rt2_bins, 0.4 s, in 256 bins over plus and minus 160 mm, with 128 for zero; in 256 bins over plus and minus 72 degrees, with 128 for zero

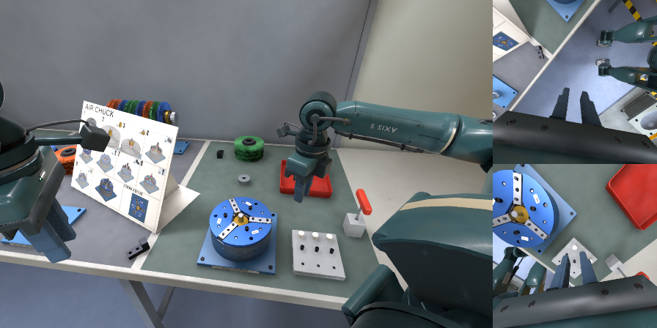R 343 -404 151, 1 0 -100, 20 -98 0, 19. L 399 30 259, 0 0 -100, -96 27 0, 22. Base. Head -37 34. Camera 100 -53 517, 66 -50 -57, -60 -80 0

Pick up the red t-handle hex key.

0 90 74 133 129 128 78 210 128 128 128 128 128 128 204 128 128 128 128 128
